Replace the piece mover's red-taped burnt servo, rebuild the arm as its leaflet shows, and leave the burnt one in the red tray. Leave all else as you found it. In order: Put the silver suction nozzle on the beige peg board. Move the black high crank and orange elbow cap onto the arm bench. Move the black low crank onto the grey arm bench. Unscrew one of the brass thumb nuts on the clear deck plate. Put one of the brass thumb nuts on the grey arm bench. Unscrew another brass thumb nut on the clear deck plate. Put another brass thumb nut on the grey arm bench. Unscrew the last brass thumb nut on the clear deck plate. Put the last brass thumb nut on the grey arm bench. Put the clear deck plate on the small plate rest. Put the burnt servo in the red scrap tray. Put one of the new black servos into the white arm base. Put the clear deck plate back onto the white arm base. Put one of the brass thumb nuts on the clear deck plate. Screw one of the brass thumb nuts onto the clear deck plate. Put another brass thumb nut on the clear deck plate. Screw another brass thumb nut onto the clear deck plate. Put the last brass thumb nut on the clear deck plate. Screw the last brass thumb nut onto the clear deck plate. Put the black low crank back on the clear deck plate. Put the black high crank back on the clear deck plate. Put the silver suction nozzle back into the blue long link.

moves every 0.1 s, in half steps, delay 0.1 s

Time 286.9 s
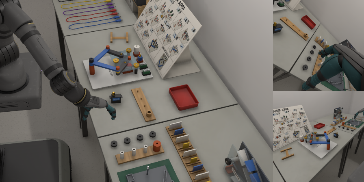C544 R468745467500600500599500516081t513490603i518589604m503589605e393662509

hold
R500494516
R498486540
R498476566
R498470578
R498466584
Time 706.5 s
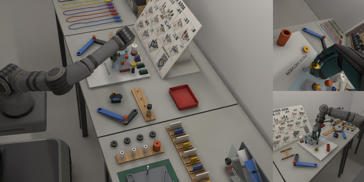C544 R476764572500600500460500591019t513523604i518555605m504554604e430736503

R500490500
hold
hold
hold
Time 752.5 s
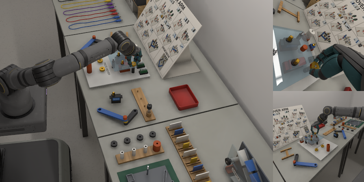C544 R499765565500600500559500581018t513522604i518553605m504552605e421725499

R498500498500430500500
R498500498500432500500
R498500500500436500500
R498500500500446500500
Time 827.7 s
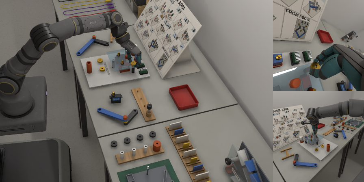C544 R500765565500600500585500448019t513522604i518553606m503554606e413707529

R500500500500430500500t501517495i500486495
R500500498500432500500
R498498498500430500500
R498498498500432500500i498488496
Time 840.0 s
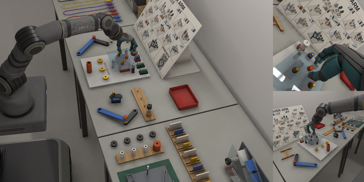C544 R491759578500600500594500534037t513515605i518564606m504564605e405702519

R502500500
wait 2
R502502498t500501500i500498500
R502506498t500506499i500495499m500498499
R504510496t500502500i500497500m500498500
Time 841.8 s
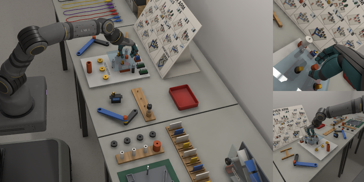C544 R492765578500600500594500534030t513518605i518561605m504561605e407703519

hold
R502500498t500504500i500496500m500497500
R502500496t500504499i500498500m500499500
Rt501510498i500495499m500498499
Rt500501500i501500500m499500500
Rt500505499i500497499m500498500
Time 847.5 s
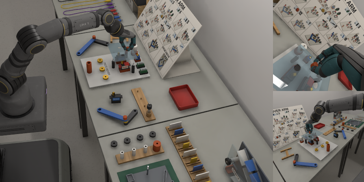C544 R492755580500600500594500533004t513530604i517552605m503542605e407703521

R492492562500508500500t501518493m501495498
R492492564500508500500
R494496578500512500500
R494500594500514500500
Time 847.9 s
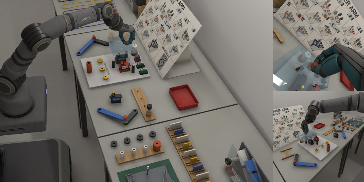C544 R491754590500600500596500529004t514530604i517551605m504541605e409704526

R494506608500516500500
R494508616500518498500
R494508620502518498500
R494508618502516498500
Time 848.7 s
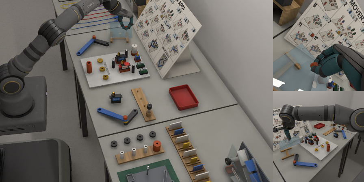C544 R489757622500600500599500513004t514530604i517552605m504541605e418717552

R494532562502506498500
R494532558500506498500
R496534544
R496538528
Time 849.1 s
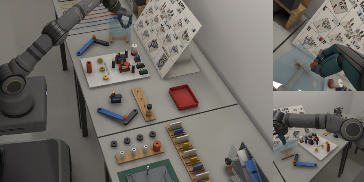C544 R488762631500600500600500509004t514530604i517552605m504541605e418726562

R500540514
R500538508
R500528504
R500516502502500500500
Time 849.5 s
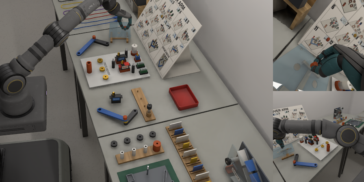C544 R488768635500600500600500508003t514530604i517552605m504541605e418730566

hold
hold
R500498498
hold
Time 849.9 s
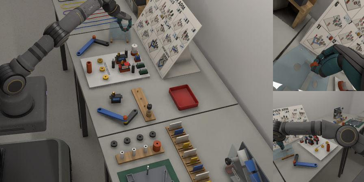C544 R488770636500600500600499508003t514530604i517552605m504541605e418730566

hold
R500500494
R500504490
R502506486e510494484
R502508486
R502508490
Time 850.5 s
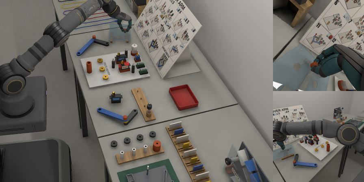C544 R488771635501600500600499508003t514530604i517552605m504541605e418729564

R502508492
R502508496
R502508496
R500510498t500517493i500485494
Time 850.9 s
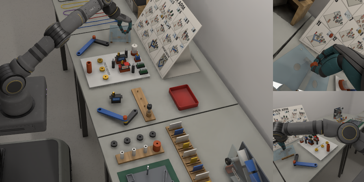C544 R488772634501600500600499508003t514531604i517552605m504541605e419729563

R500508498
R500508498
R500508498
hold
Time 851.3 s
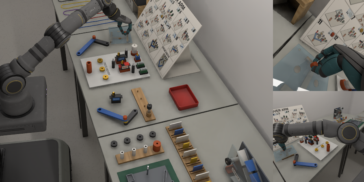C544 R488774634501600500600499508003t513531604i520551605m504541605e420729562

R500498498
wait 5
Rt502514495i498488496
Rt501505499i499496499m500499500
Rt500499500i500501500m500501500
Rt500499500i500501500
Rt500499500i500502500m500502500
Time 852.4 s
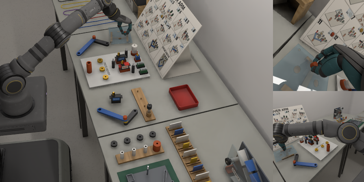C544 R488774634501600500600499508005t513529604i520552605m504541605e420729562

Rt500498500i500502500m500503500
Rt500495500i500505500m500507500
Rt500489500i500512500m500520500
Rt500487500i499513500m500522499
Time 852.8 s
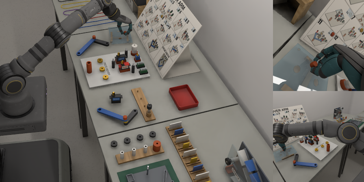C544 R488774634500600500600500508017t513524604i520558605m504549605e420729562

Rt500490500i498508500m500516500
Ri498502500
Ri499498500
hold
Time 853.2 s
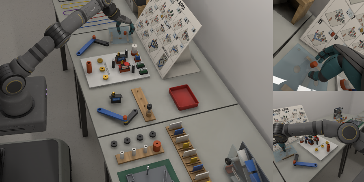C544 R488774634500600500600500508038t513515604i518566605m504564605e420729562

hold
R500478500
R500458498
R498440488500494500500
R498434474500486500500m499500500
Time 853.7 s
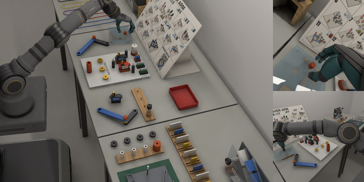C544 R488771634500600500600499508038t513514604i518564605m504564605e419729563

R498434462500480500500
R498438456500476500500
R498452448500470502500
R500466438500462502500
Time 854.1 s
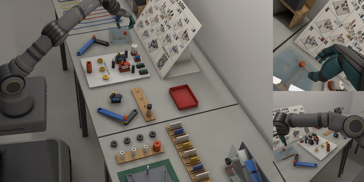C544 R488761629501600500598499518038t513514604i518564605m503564605e419722557

R500478430500456502500
R500484426500454500500
R498486428500454500500
R498486428500454500500e500478412
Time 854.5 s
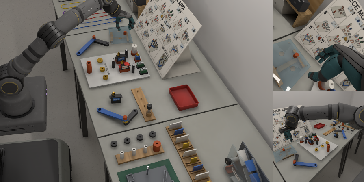C544 R488757619500600500592500539038t513514604i518564605m503564605e418715544

R498486430500452500500
R498486430500452500500
R500488428500452500500
R500488428500454502500
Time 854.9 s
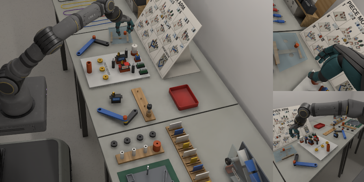C544 R487755607501600500577499563038t513514604i518564605m503564605e418711528

R502488428500454502500
R500488430500454502500
R502490434500452500500
R502494440500452500500
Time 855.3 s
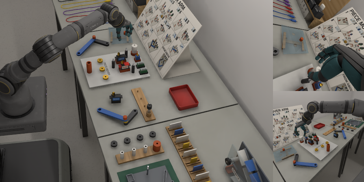C544 R487754598500600500562500578038t513514604i518564605m503564605e419713520

R504496446500452500500
R504500448500452500500
R506500450500452500500
R506502450500452500500
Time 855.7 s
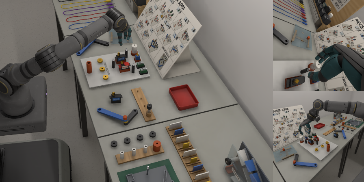C544 R488753589501600500541500591038t513514604i518564605m503564605e422717513

R506502450500454502500
R506502448500454502500
R506500448500454500500
R506500448500452500500
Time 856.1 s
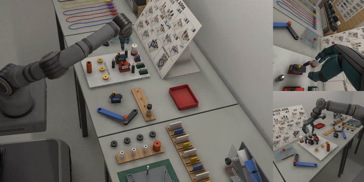C544 R489754581500600500517500599038t513514604i518564605m503564605e425723510

R506500450500452500500
R504504452500454500500
R504510458500456500500
R502518464498460500500
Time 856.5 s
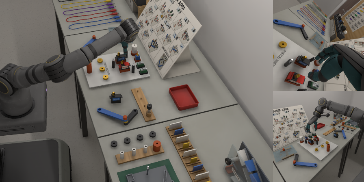C544 R489754573501600501489499599038t513514604i518564605m503564605e429729511

R502522472498460500500
R502522476498464502500
R502516484500474502500
hold
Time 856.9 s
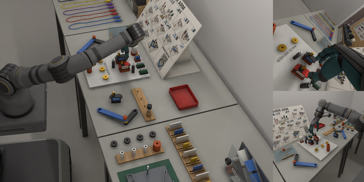C544 R490757569500600500470500595038t513514604i518564605m503564605e432732515

R500504496500494500500
hold
hold
hold
hold
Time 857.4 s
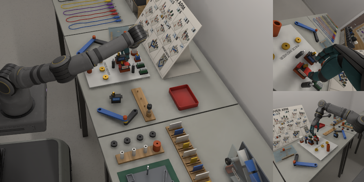C544 R490758569500600500467500595038t513514604i518564605m503564605e432733515

R500504498
R498508498e502508490
R498512498
R498514498
R498514498
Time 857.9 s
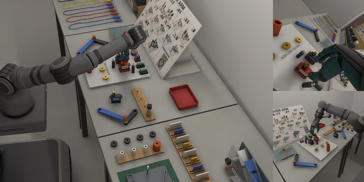C544 R490759569500600500467500595038t513514604i518564605m503564605e432734514

R498516498
R498516498
R498516498
R500516498
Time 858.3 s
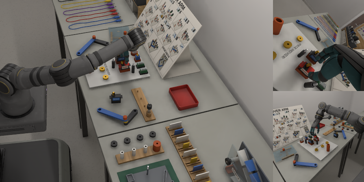C544 R489762568500600500467500595038t513514604i518564605m503564605e432735512

R500516498
R500516500
R498514498
R498514498
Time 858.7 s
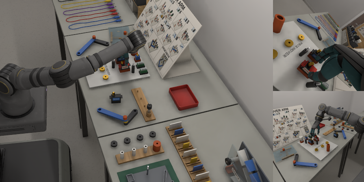C544 R489765568500600500467500595038t513514604i518564605m503564605e432736511

R498514498
R500514500
R500516500
R500516500
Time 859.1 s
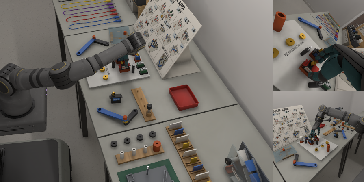C544 R489767568500600500467500595038t513514604i518564605m503564605e432736510

R500518498
R500516500
R500516500
R500514500
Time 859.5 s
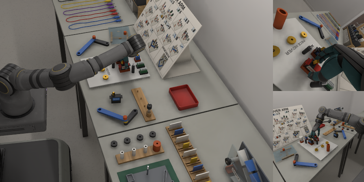C544 R489769568500600500467500595038t513514604i518564605m503564605e432737509

R500514500
hold
hold
hold
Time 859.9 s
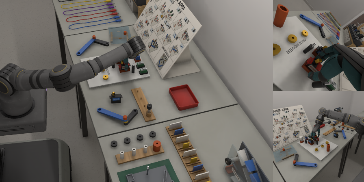C544 R489771568500600500467500595038t513514604i518564605m503564605e432738508

hold
Rt500502500i500497500m500497500
Rt500505500i500495500m500495500
Ri500495500
Rt500504500i500495500m500495500
Rt500503500i500495500m500495500
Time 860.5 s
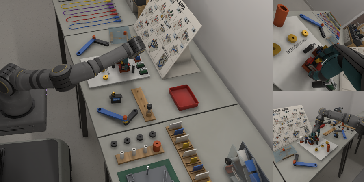C544 R489772568500600500467500595030t513518604i518560605m503560605e432738508

Rt500503500i500495500m500495500
Rt500503500i500495500m500495500
Rt500503500i500494500m500495500
Rt500503500i500494500m500495500
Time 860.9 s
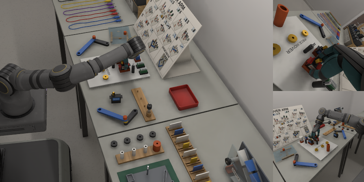C544 R489772568500600500467500595022t513521604i518555606m503555605e432738508

R500500498t500504501i500500499m501500500
Rt500501500i500501499
Rt501509498i499491497m500496498
Rt501518494i499484495m500491497
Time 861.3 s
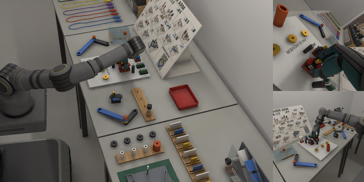C544 R489772568500600500467500595018t513523605i518554605m504554606e432738508

Rt502524490i499479492m500488495
hold
Rt502525490
hold
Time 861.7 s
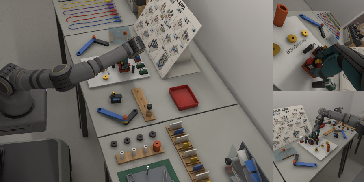C544 R489772569500600500467500595014t513525604i521551605m503552605e432738508

Rt502525490
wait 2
R500498496
R500496496
R500494496
R500492498
